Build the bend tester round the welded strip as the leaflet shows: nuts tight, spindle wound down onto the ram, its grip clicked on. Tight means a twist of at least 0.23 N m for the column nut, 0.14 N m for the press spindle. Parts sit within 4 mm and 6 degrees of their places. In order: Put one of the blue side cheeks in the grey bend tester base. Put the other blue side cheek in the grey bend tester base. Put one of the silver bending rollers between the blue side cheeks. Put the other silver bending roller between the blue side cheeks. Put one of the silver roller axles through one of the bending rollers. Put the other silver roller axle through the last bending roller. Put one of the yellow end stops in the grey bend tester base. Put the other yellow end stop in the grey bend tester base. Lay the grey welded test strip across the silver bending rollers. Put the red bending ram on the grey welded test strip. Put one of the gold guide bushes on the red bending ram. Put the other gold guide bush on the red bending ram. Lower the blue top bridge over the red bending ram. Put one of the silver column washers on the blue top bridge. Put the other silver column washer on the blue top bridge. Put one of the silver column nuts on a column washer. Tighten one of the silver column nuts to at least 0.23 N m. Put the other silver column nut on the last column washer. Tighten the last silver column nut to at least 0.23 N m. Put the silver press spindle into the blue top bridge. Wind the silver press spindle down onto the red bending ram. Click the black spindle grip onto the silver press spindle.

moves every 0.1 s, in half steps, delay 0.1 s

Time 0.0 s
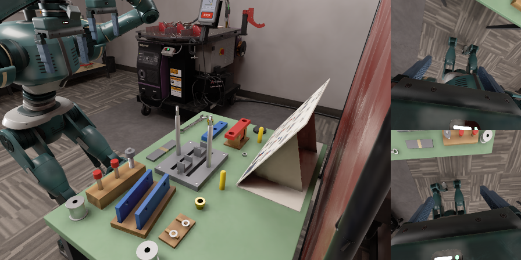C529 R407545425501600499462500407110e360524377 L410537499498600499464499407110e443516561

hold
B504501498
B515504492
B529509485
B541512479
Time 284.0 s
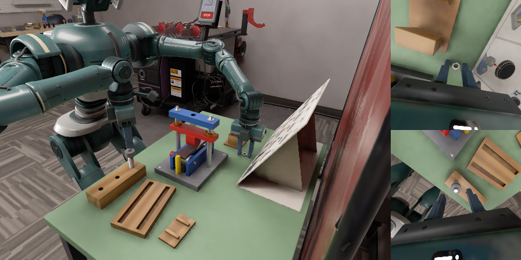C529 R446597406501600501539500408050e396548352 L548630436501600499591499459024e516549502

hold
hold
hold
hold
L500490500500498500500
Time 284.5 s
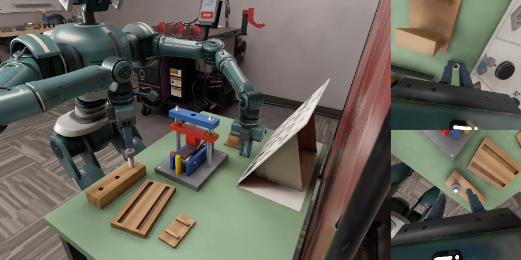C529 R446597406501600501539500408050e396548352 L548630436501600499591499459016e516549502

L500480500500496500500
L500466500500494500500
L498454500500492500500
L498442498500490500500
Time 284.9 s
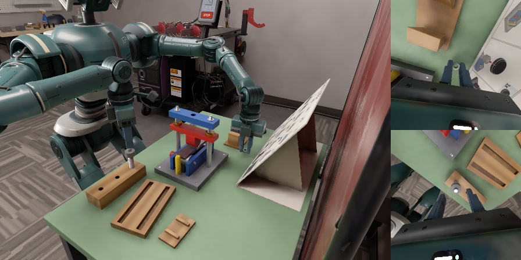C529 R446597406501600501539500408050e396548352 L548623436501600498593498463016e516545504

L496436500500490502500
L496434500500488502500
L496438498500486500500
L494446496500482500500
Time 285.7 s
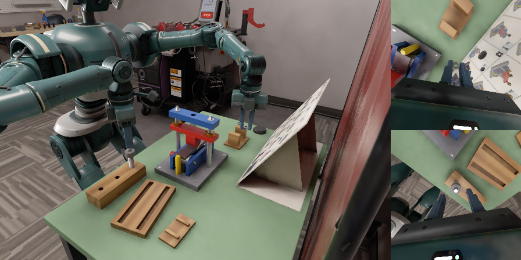C529 R446597406501600501539500408050e396549352 L545600436501600498600499491016e516532506

L483472489500466500500
L484474491500466500500
R500500500 L484474491500464500500
L484472491500464500500
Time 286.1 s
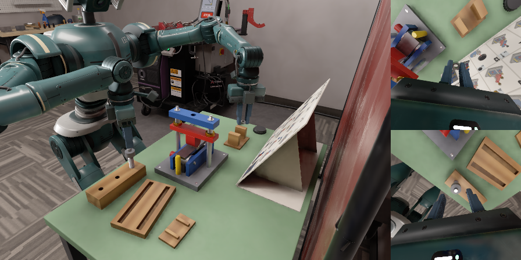C529 R446597406501600501539500408050e396549352 L541593435502600499598498519016e514528505

L484472491500464500500
L483474489500464500500
L485474489500466502500
L486474491500466502500
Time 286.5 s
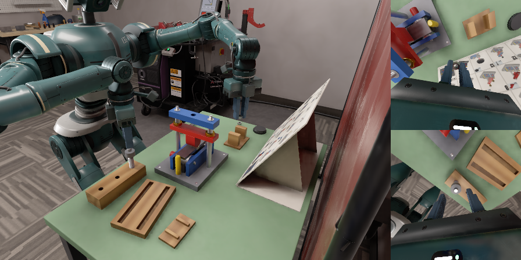C529 R446597406501600501539500408050e396549352 L537587433502600499589499545016e513524503

L484472491500464500500
L484472491500464500500
L484474491500464500500
L483474489500464500500
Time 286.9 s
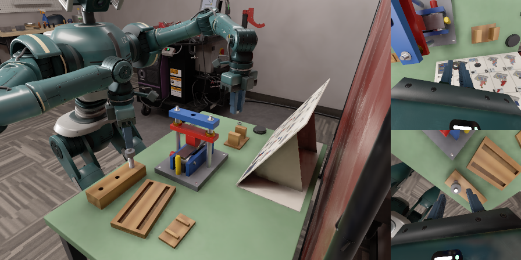C529 R446597406501600501539500408050e396549352 L533581432502600500573499568016e511520502

L483474489502466500500
L483472489500466500500
L484474491500464500500
L484478491500464500500e486478491
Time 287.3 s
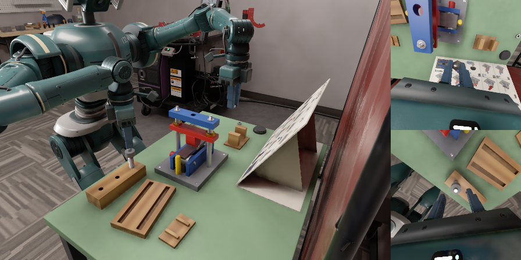C529 R446597406501600501539500408050e396549352 L528575430502600501552499585016e509516500

L486480491500466500500
L484484491500466500500
L486488491500464500500
L485492489500464500500
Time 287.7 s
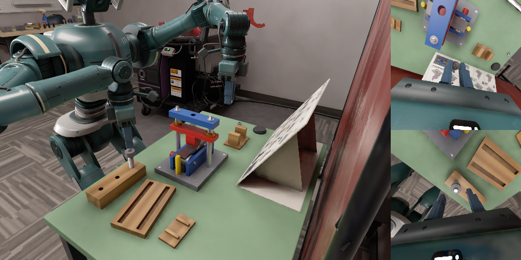C529 R446597406501600501539500408050e396549352 L524572428502600501527498596016e506513498

L487494489500464500500
L487496489500464500500
L485498489500466500500
L485500489500466500500
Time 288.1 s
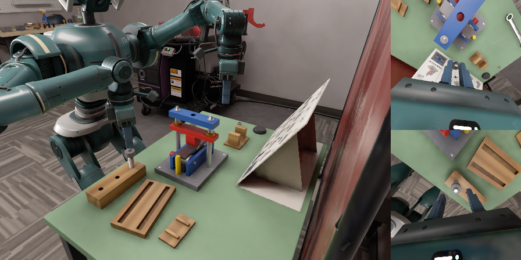C529 R446597406501600501539500408050e396549352 L520571426502600502499498600016e504511495

L488502491500464500500
L488502491500464500500
L485500489500466500500
L487500489500464500500
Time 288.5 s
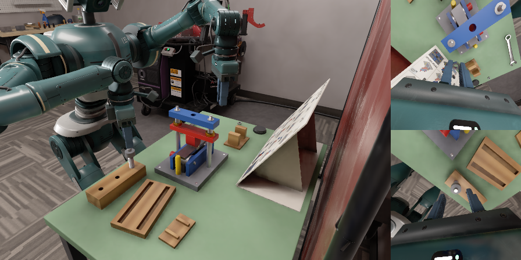C529 R446597406501600501539500408050e396549352 L516571423501600502472498596016e502510493

L487500489500464500500
L488500491500466500500
L488500491500466500500
L485500489498464500500
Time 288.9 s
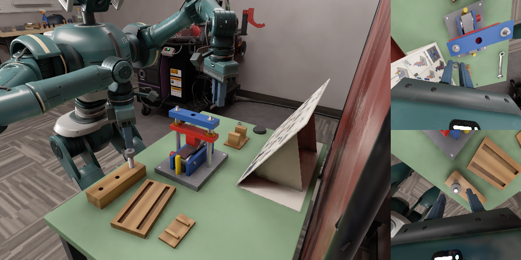C529 R446597406501600501539500408050e396549352 L512571421500600502447498585016e500509491

L485500489500464500500
L488500491500466500500
L488502491500466500500
L490508492500464500500
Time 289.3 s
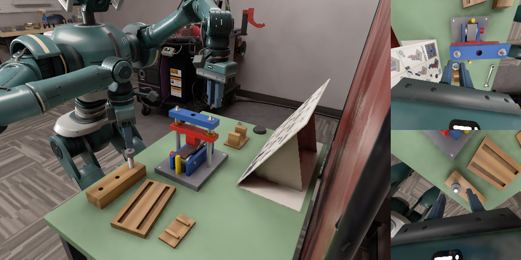C529 R446597406501600501539500408050e396549352 L508571417500600502426499567016e498508489

L492514492500466500500e490494490
L494518496500470502500
L496518498500476500500
L498514498500482500500
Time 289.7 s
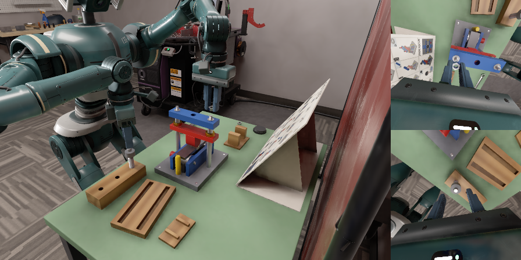C529 R446597406501600501539500408050e396549352 L507575416499600502412498548016e497507487

L498508498500488500500
L500506500500492500500
L500504500
hold
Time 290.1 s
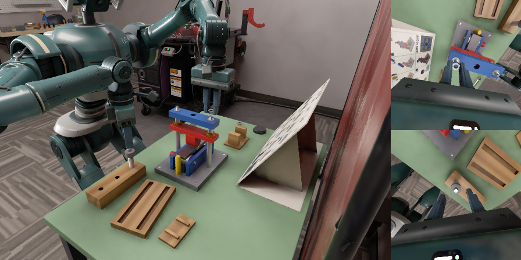C529 R446597406501600501539500408050e396549352 L506576415499600502409498542016e497507487

hold
hold
L500502500500498500500
L500506498
L498508498
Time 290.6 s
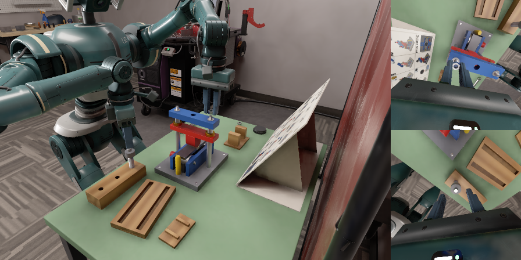C529 R446597406501600501539500408050e396549352 L506577415499600502409498541016e497508486

L500506500
L500504500
L500504500
hold
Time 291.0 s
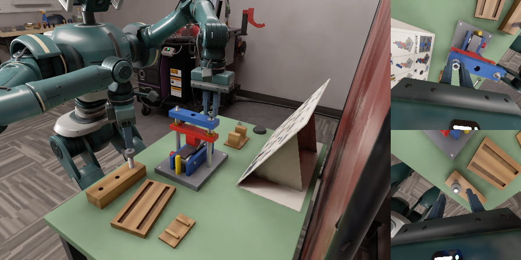C529 R446597406501600501539500408050e396549352 L506578415499600502409498541016e497508486

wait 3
L500500502
hold
L502502500
L502504500
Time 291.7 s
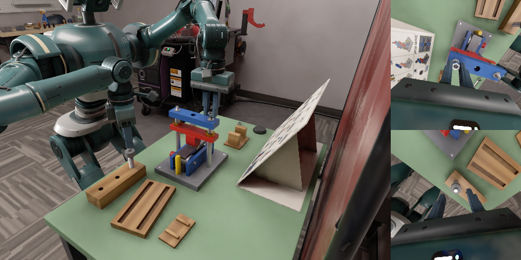C529 R446597406501600501539500408050e396549352 L506578415499600502409498541016e497508486

L500504500
hold
L500502500
hold
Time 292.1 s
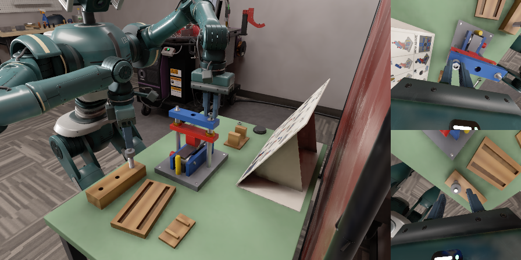C529 R446597406501600501539500408050e396549352 L506579415499600502409498541016e497508486

L500502500
hold
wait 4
L500502500
hold
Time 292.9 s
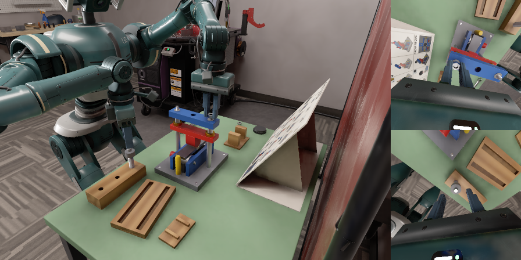C529 R446597406501600501539500408050e396549352 L506579415499600502409498541016e497508486

L500502500
L500502500
L500504500
hold
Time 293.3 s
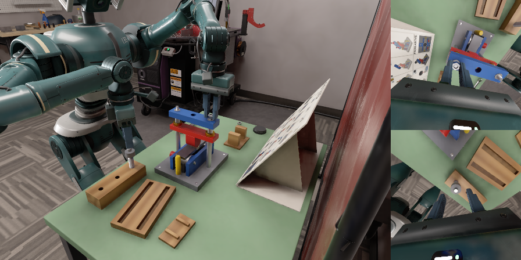C529 R446597406502600501539500408050e396549352 L506580415499600502409498541016e497509486

hold
L500504498
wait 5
L500504498500516500500
L500504498500534500500
L500504498500550500500
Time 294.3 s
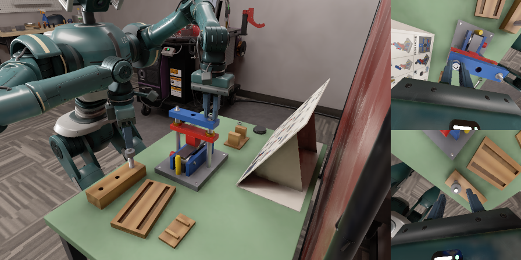C529 R446597406501600501539500408050e396549352 L506580415499600502413498549016e498509486

L500504498500566500500
L500504498498580500500
L500504498498588500500
L500504498500588500500
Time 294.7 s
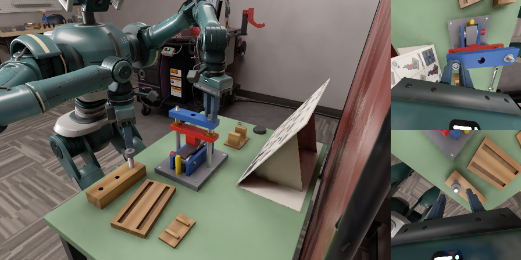C529 R446597406502600501539500408050e396549352 L508580417500600502449498586016e500512487

L500504498500590500500
L500504498500590500500
L500504498500590500500
L500504498500592500500
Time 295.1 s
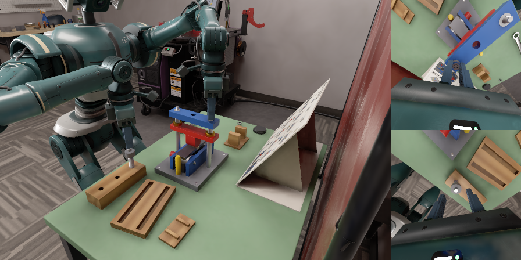C529 R446597406502600501539500408050e396549352 L510580418502600502514498599016e503516488

L500504498500590500500e506510502
L500504498500590502500
L500504498500590502500
L500504498500590500500
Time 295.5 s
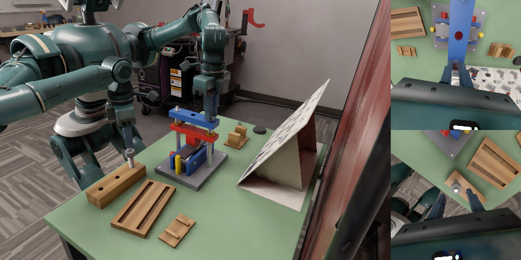C529 R446597406502600501539500408050e396549352 L512580417502600500574498568016e504518488

L500504498500592500500
L500504498500590500500
L500504498500590500500
L500504498500590500500
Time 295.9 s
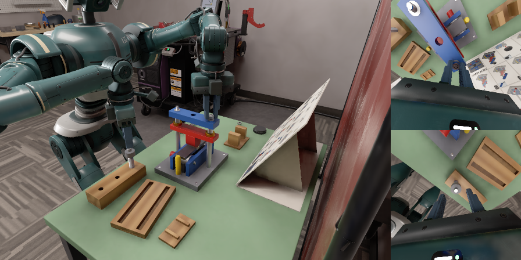C529 R446597406501600501539500408050e396549352 L513580415502600499600498505016e506521489

L500504498500590500500
L500504498500590502500e502508502
L500504498500590502500
L500504498500592500500
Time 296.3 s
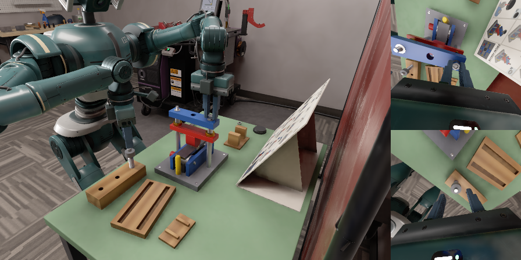C529 R446597406501600501539500408050e396549352 L513580412501600498581499441016e506523489

L500504498500592500500
L500504498500590500500
L500504498500590500500
L500504498500592500500
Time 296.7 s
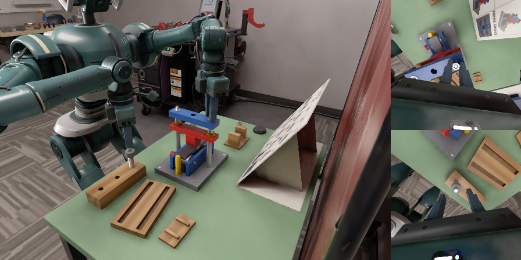C529 R446597406502600501539500408050e396549352 L511580411499600498525499403016e507526489

L498504498500590500500
L498504498500590500500
L498504498500588502500
L498504500500580502500
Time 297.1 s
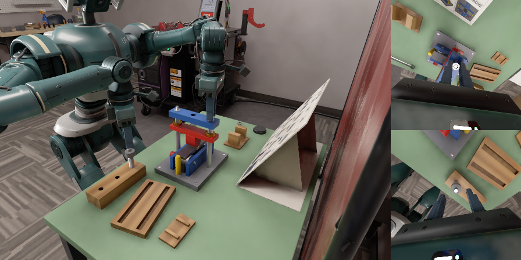C529 R446597406501600501539500408050e396549352 L508580411499600499458499409016e508528489

L500504500500566500500e500500500
L500504500500548500500
L500504498500534500500
L498504500500522500500
